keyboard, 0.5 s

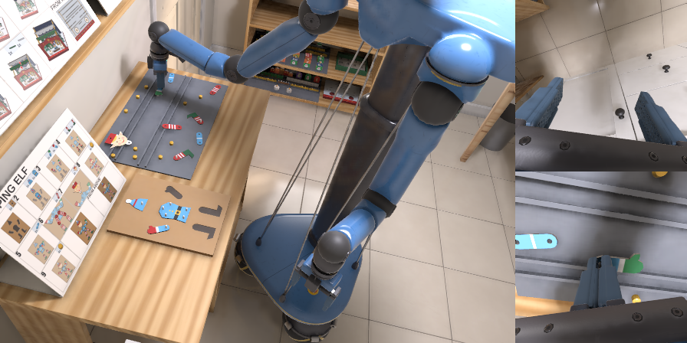R -236 1076 1399, 0 100 0, 14 0 -99, 4. L 291 1068 549, -2 100 -2, 77 0 -63, 94. Base. Camera 1120, 10 74 67, 99 -13 0

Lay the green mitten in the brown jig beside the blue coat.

R> r11 x4
